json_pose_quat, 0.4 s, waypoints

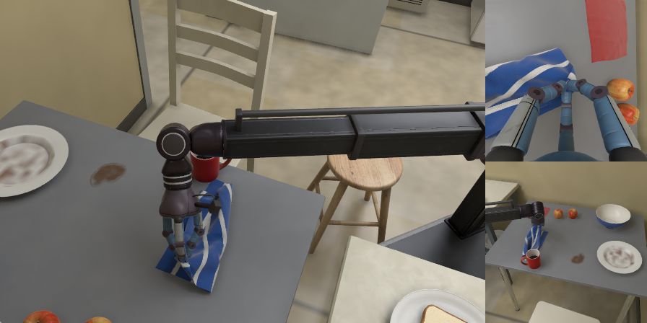R 975 -161 81, 15 55 -82, 98 6 21, 1, tips 0 -6 148, 9 6 147, -8 5 147. Camera 1090 312 897, -31 -60 -73, -91 41 5
{"arm": {"position": [0.975, -0.161, 0.081], "rotation": [0.134, -0.633, -0.714, -0.267], "gripper": 0.001, "thumb": [0.000, -0.006, 0.148], "index": [0.009, 0.006, 0.147], "middle": [-0.008, 0.005, 0.147]}}

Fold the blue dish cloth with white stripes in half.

{"arm": {"position": [0.932, -0.124, 0.110], "rotation": [0.241, -0.748, -0.542, -0.299], "gripper": 0.004, "thumb": [0.000, 0.010, 0.139], "index": [-0.008, -0.005, 0.136], "middle": [0.010, -0.005, 0.135]}}
